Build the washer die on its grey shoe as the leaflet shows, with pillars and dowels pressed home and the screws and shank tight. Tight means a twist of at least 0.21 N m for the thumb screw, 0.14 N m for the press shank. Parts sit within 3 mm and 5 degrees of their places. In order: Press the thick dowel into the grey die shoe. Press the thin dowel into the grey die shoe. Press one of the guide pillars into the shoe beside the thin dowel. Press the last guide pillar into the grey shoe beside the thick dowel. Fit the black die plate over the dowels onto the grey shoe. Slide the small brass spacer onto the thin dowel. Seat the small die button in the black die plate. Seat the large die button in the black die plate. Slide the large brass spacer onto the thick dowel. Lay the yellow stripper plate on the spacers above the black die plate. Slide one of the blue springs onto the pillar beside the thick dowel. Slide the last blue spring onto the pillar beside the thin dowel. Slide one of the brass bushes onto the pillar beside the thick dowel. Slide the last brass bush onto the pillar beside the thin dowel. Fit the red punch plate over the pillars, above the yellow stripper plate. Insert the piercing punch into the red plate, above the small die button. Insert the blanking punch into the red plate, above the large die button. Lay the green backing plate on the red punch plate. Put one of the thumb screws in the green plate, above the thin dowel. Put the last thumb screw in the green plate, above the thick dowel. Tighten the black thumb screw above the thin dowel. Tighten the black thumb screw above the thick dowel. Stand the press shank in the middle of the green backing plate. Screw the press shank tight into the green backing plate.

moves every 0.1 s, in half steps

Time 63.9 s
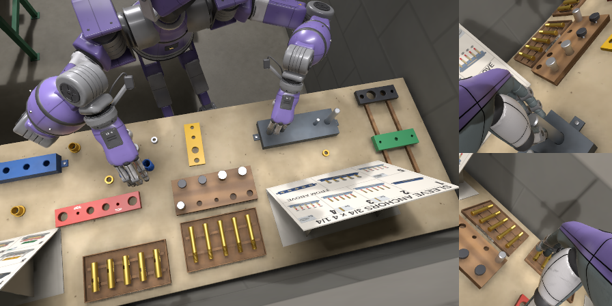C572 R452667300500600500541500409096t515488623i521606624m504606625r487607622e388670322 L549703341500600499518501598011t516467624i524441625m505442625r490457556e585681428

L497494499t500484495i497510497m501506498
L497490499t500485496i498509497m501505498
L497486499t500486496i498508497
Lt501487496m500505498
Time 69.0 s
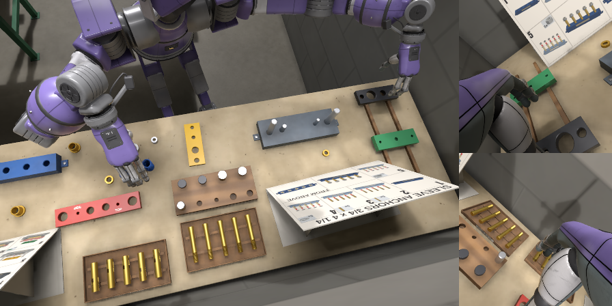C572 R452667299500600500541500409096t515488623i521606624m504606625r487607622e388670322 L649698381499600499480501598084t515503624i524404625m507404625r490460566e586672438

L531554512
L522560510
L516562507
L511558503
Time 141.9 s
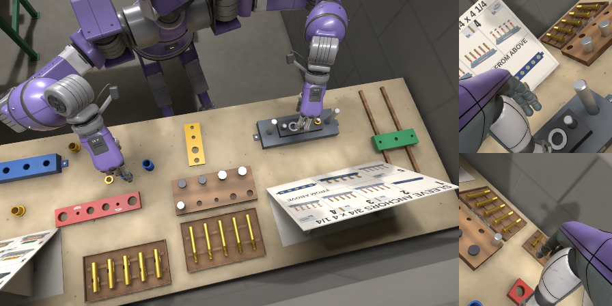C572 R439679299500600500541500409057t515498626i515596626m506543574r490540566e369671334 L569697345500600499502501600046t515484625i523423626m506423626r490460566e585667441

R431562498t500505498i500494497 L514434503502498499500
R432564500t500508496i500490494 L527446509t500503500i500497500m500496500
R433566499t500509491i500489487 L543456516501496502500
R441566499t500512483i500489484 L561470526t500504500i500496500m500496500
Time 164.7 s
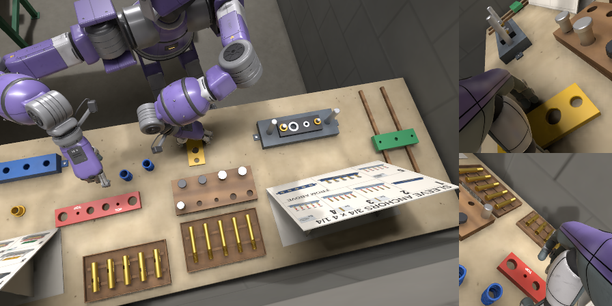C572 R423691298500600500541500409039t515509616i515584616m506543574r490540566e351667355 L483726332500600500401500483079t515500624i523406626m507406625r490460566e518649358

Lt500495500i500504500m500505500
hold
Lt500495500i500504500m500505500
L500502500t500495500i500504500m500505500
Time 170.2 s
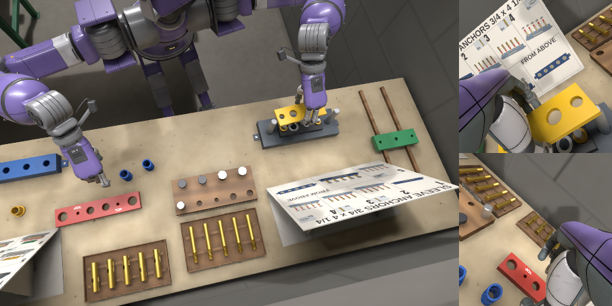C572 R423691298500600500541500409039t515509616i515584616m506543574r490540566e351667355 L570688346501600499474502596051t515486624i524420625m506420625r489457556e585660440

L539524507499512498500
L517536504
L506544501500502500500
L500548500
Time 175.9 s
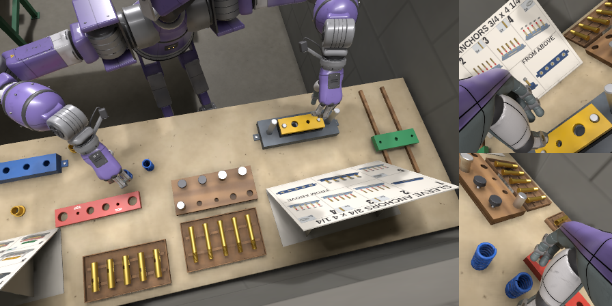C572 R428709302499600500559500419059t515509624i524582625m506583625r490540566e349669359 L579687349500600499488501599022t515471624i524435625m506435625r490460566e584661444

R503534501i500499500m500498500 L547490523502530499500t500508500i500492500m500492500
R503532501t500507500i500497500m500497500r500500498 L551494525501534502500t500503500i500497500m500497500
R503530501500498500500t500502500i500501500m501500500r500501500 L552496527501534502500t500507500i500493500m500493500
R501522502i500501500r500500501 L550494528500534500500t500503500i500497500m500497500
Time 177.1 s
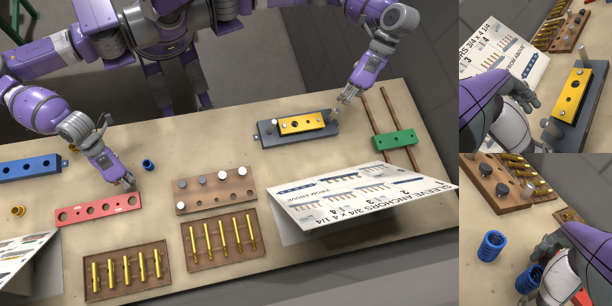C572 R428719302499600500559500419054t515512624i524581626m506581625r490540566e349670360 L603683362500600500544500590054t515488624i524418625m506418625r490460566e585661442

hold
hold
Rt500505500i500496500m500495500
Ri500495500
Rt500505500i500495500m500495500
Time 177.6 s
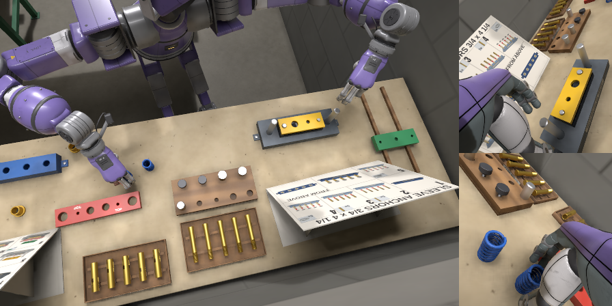C572 R428719302499600500559500419047t515515624i524578626m506577625r490540566e349670360 L603683362500600500544500590055t515488624i524418625m506418625r490460566e585661442

Rt500504500i500494500m500495500
Rt500504500i500494500m500495500
Rt500504500i500494500m500495500
Rt500504500i500494500m500495500
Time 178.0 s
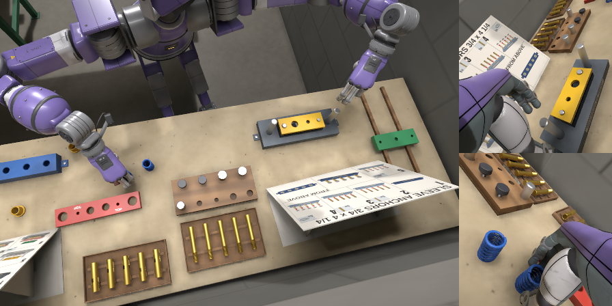C572 R428718302499600500559500419036t515520625i524571626m506571625r490540566e349670360 L603683362500600500544500590055t515488624i524418625m506418625r490460566e585661442

Rt500504500i500494500m500495500
Rt500505500i500494500m500495500
Rt500505500i500493500m500495500
Rt500501500i500498500m500494500
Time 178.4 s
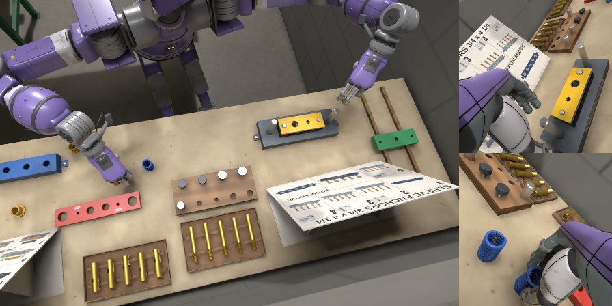C572 R428718302499600500559500419026t515524625i524564626m506566626r490540566e349670360 L603683362500600500544500590055t515488624i524418625m506418625r490460566e585661442

Rt500504499i499497499m500498499
Rt501510498i499496498m500497498r500500497
Rt501508498i499497499m500499498
Rr500500497
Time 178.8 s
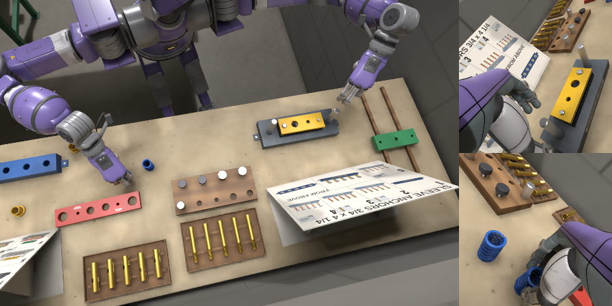C572 R428719302499600500559500419025t515525624i524564626m506565625r490540564e349670360 L603683362500600500544500590055t515488624i524418625m506418625r490460566e585661442

Rt500506499r500500497
Rm500497499
Rt500506499r500500497
Rr500501498
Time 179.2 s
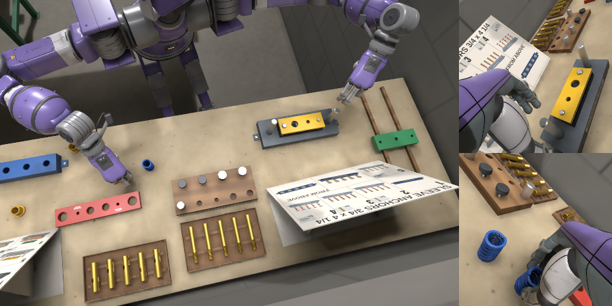C572 R428719302499600500559500419025t515525624i524564626m506566625r490540561e349670360 L603683362500600500544500590055t515488624i524418625m506418625r490460566e585661442

R500496500t500507498r500501498
R500486500r500501498
R500476500i500496498r500501498
R500468500
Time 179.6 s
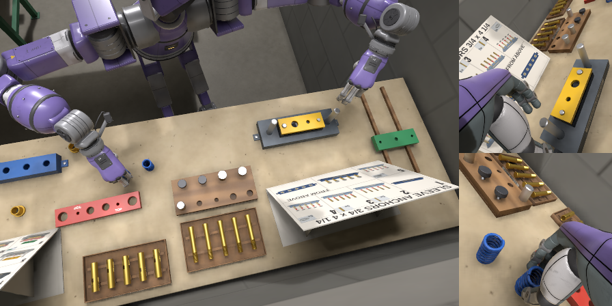C572 R428717302499600500559500419025t515525624i524564626m506566625r490542558e349670360 L603683362500600500544500590055t515488624i524418625m506418625r490460566e585661442

R501458497
R502442496t501508499i499496499m500496499
R505428497
R510418501r500501499
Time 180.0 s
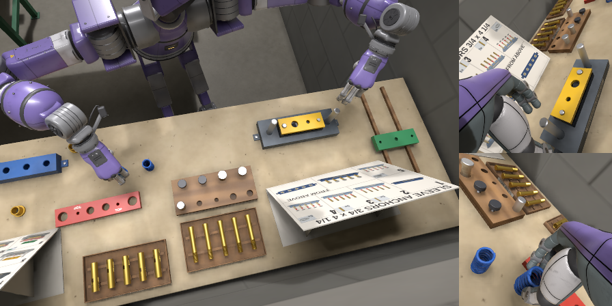C572 R429705302500600500559500419025t515525624i524564625m506566625r490542557e350669358 L603683362500600500544500590055t515488624i524418625m506418625r490460566e585661442

R519420505i499495499
R537434510500498500500
R555454518500496500500
R576472524500494500500e542476446
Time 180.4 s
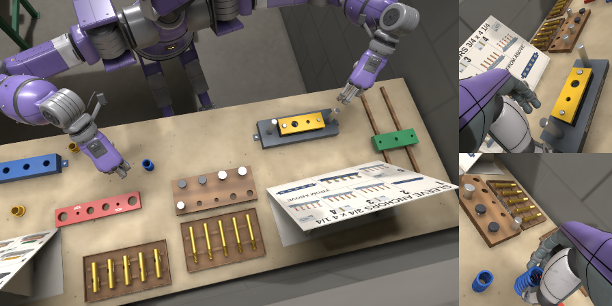C572 R434692303500600500560500420025t515525624i524564625m506565625r490543556e354666350 L603683362500600500544500590055t515488624i524418625m506418625r490460566e585661442

R588484528500492500500e549468442
R592488531500492500500 Le498496504
R591488533500492500500
R593486532500492500500
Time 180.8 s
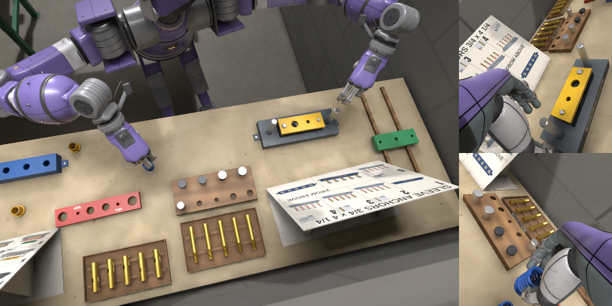C572 R451689309499600500564500423024t515525624i524564625m506565625r490543556e366659338 L603683362500600500544500590055t515488624i524418625m506418625r490460566e585661442

R593488532500492500500
R593490532500494500500
R591492533501494497500
R590492532501492497500
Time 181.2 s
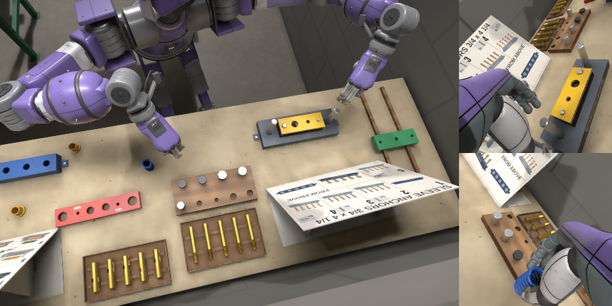C572 R473686317499600500568500427024t515525624i524564625m506565625r490543556e382654327 L603683362500600500544500590055t515488624i524418625m506418625r490460566e585661442

R589490530500492500500e586470468
R588488528500492500500e588468475
R587488531499492498500e587472482
R588490533499492498500e589476485
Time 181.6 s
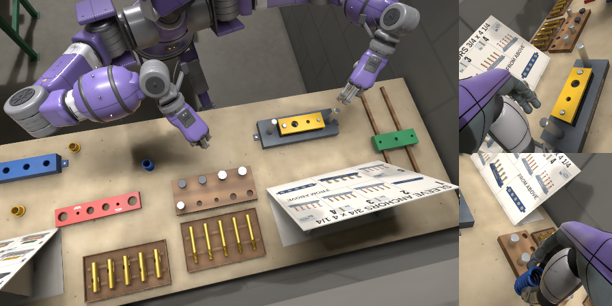C572 R491684323499600500572500431024t515525624i524564625m506565625r490543556e400648321 L603683362500600500544500590055t515488624i524418625m506418625r490460566e585661442

R591494533500494500500
R594490531500494500500
R593492530
R592492528499496498500
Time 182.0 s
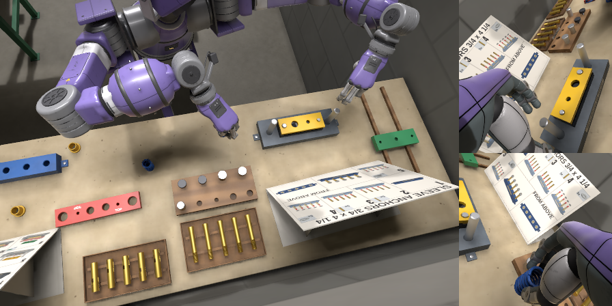C572 R510682329499600500575501434024t515525624i524564625m506565625r490543556e421644320 L603683362500600500544500590055t515488624i524418625m506418625r490460566e585661442

R590496529
R591500526
R592502528
R593502530e587490531
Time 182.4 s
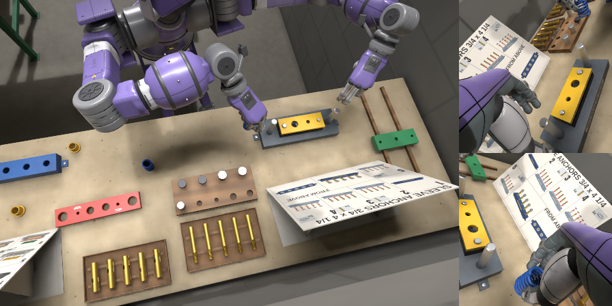C572 R527682334499600500576501435024t515525624i524564625m506565625r490543556e440642324 L603683362500600500544500590055t515488624i524418625m506418625r490460566e585661442

R586500529
R579500526
R568500519
R545504512
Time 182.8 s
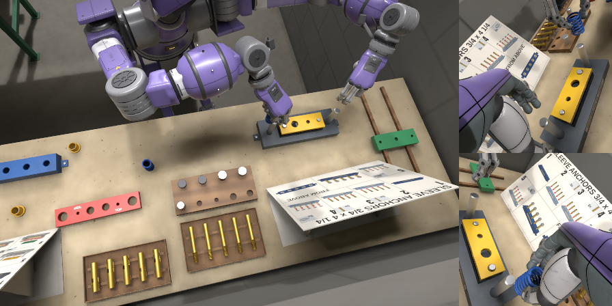C572 R546682340499600500576501435024t515525624i524564625m506565625r490543556e456641331 L603683362500600500544500590055t515488624i524418625m506418625r490460566e585661442

R526510508
R509516504
R503518501
R500520500
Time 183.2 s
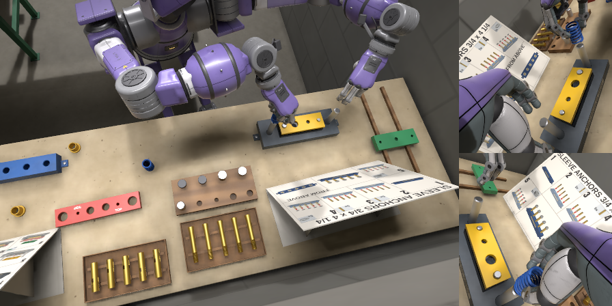C572 R549685341499600500576500435024t515525624i524564625m506565625r490543556e459643332 L603683362500600500544500590055t515488624i524418625m506418625r490460566e585661442

R500518500
hold
R500502500
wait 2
R498502501
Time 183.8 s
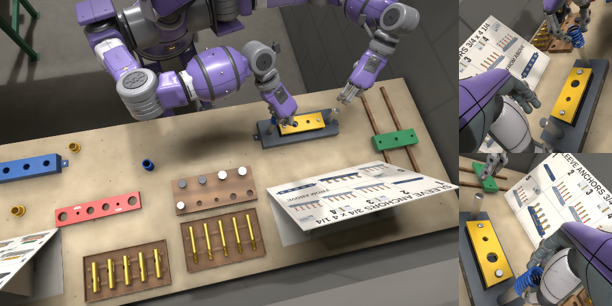C572 R549687341499600499576500435024t515525624i524564625m506565625r490543556e459644332 L603683362500600500544500590055t515488624i524418625m506418625r490460566e585661442

R498506501t500509498i500496499r500500499
R498508501
R500510500
R500510500
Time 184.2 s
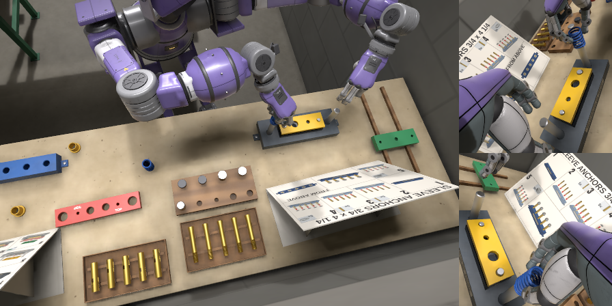C572 R549689342499600500576500435024t515525624i524563625m506565625r490543556e459644331 L603683362500600500544500590055t515488624i524418625m506418625r490460566e585661442

R500512500
R500512500
R500512500
R500512500
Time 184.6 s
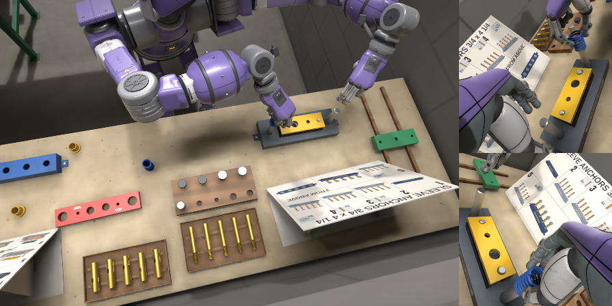C572 R549691342499600499576500435024t515525624i524563625m506565625r490543555e459646331 L603683362500600500544500590055t515488624i524418625m506418625r490460566e585661442

R500510500
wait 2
R500500500
hold
R500502500
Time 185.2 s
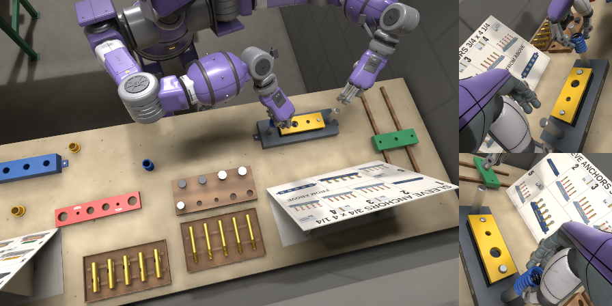C572 R549693342499600499576500435024t515525624i525563625m506565625r490543555e459646331 L603683362500600500544500590055t515488624i524418625m506418625r490460566e585661442

R500510500
R500520500
R502528499
R502532499
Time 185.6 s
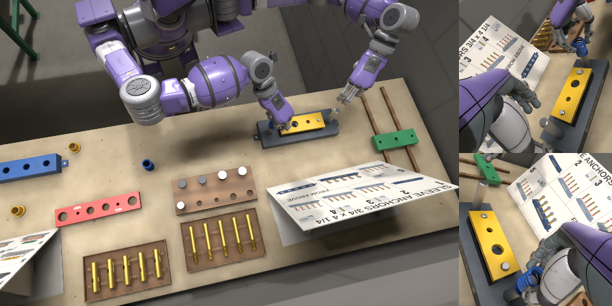C572 R549697341499600500576500435024t515525624i524563625m506565625r490543555e460648330 L603683362500600500544500590055t515488624i524418625m506418625r490460566e585661442

R500532500
R500532500
R499532498
R497530499t502509498i499496499
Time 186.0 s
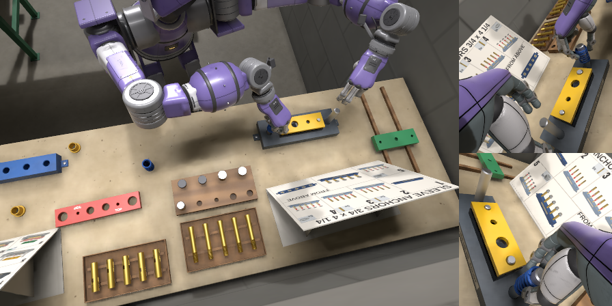C572 R549704341499600499576500435024t515525624i524563625m506565625r490543555e460651329 L603683362500600500544500590055t515488624i524418625m506418625r490460566e585661442

R497530499
R498528501e500528493
R500522500e500532493
R500516500e501526494
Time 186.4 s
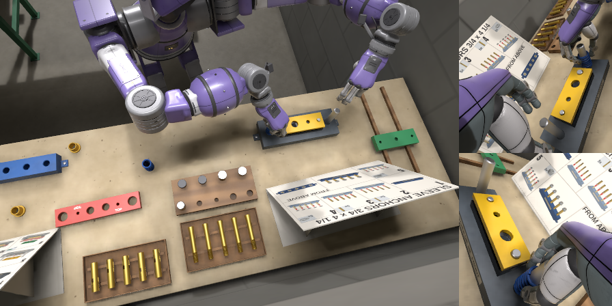C572 R549709341499600500576500435024t516525624i524564625m506565625r490543555e460656328 L603683362500600500544500590055t515488624i524418625m506418625r490460566e585661442

R501514502
R501510502
hold
R500502500
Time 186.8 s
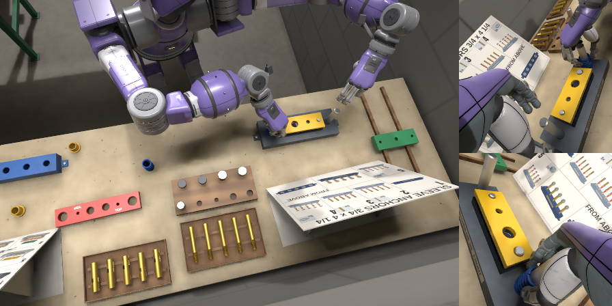C572 R549711341499600499576500435024t516525624i524564625m506565625r490543555e460659328 L603683362500600500544500590055t515488624i524418625m506418625r490460566e585661442

hold
hold
R500502500
Rt500508498
R500502500
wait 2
R500498500t500504499i499498499m500498499
R500496500t500500501i500501500m500500501
R501494502t500499500m500501500
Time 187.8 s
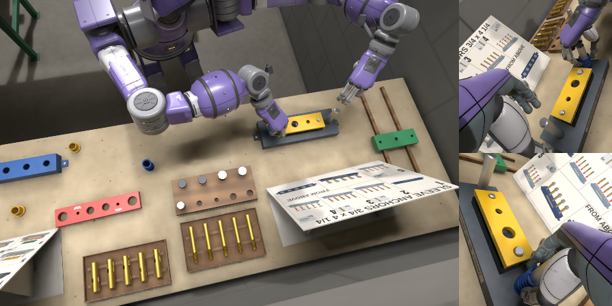C572 R549711342499600500576500435026t516524625i524565625m506566626r490543555e460659328 L603683362500600500544500590055t515488624i524418625m506418625r490460566e585661442

Rt500499500i500502500m500502500
Rt500498499i500502500m500502499
Rt500497500i500503500m500503500
Rt500495500i500508500m500506500r500498504
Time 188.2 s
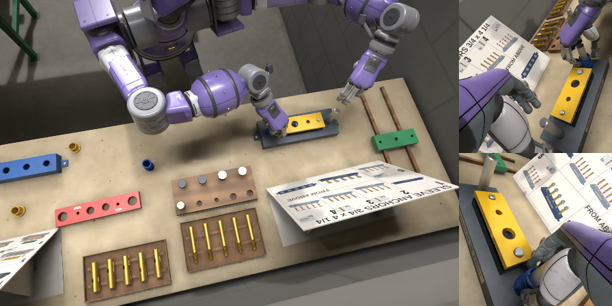C572 R549710342499600500576500435031t516522624i524567625m506568625r490543555e460658328 L603683362500600500544500590055t515488624i524418625m506418625r490460566e585661442

Rt500497500r500499505
Rt499499500r500499506
R499498498i500503500r500499506
R499486498r500499505
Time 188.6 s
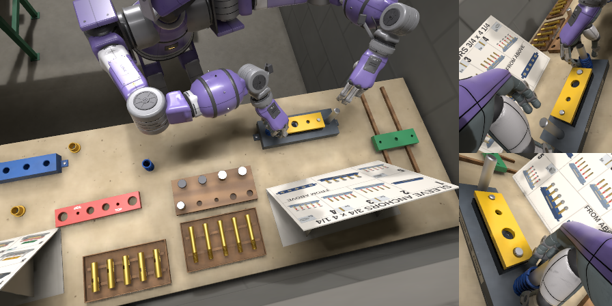C572 R549710342499600500576500435039t515519624i524573625m506573625r490541564e460658328 L603683362500600500544500590055t515488624i524418625m506418625r490460566e585661442

R500472500i500502500r500499503
R502452499
R502440499i500499500r500500501
R501432502i500499500
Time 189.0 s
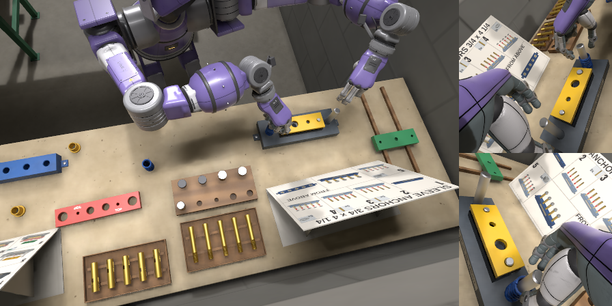C572 R549700341500600500576500435039t515519624i524574625m506573625r490540566e460654329 L603683362500600500544500590055t515488624i524418625m506418625r490460566e585661442

R499432503
R493436500
R481448495500502500500i500501500m500501500
R456466485500506500500
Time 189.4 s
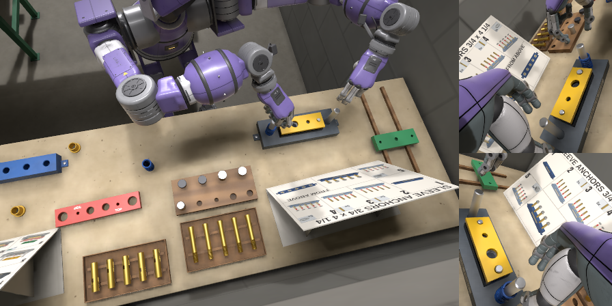C572 R547688341500600499575500434039t515520624i524574625m506574625r490540566e458647330 L603683362500600500544500590055t515488624i524418625m506418625r490460566e585661442

R434480480500508500500t500499500m500502500
R416492474500508500500i500501500m500501500
R412496472500508500500t500498500i500501500m500501500
R411496470501510502500m500501500
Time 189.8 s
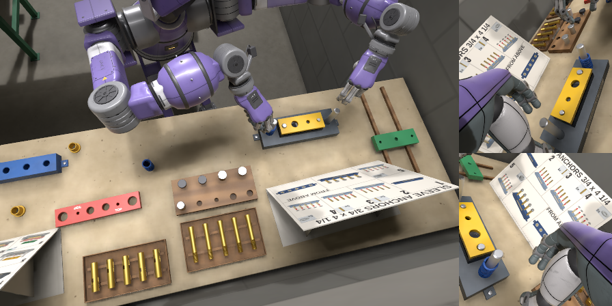C572 R530686336500600499571499429042t515518624i524575625m506575625r490540566e444646324 L603683362500600500544500590055t515488624i524418625m506418625r490460566e585661442

R408496469501510502500t500498500i500502500
R408498469501510502500m500501500
R408500469501510502500m500502500
R410498471501510502500t500499500
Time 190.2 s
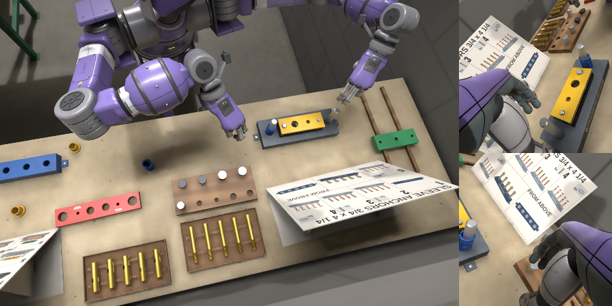C572 R511685329500600500566500425045t515517624i524577625m506577625r490540566e427646320 L603683362500600500544500590055t515488624i524418625m506418625r490460566e585661442

R409496474501510502500t500498500i500501500 L499500498
R406496473501510502500 L488500496
R409498474501510502500i500502500m500501500 L473502491
R408500472500510500500 L451502485500502500500
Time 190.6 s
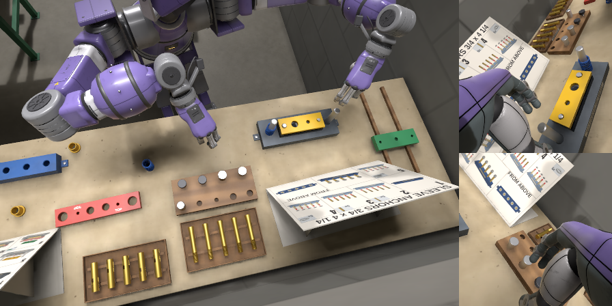C572 R492685324500600500560500420048t515515624i524578625m506578625r490540566e408649319 L599683360500600500544500590055t515488624i524418625m506418625r490460566e585661442

R411500473500510500500t500499500m500501500e408510519 L432502481
R411500473501512502500 L417502476
R411502470501514502500 L410502475500502500500
R409504467501516502500 L407504475500504500500
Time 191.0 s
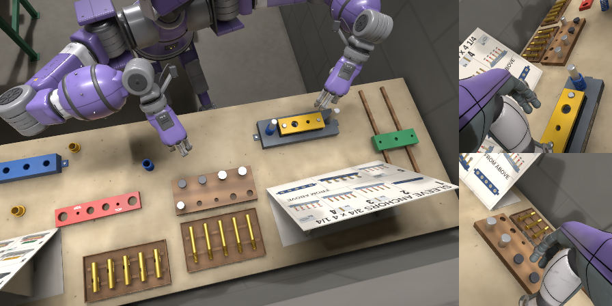C572 R473685318500600500553500415049t514515624i524579625m506579626r490540566e389652324 L582683356501600500545499589055t515488624i524418625m506418625r490460566e585661443

R409504467500516500500 L404502474498504501500
R410504468500516500500 L405502476498504501500
R409504467499516503500 L405502476e500488481
R411502465499516503500 L408502476501504502500e500484477
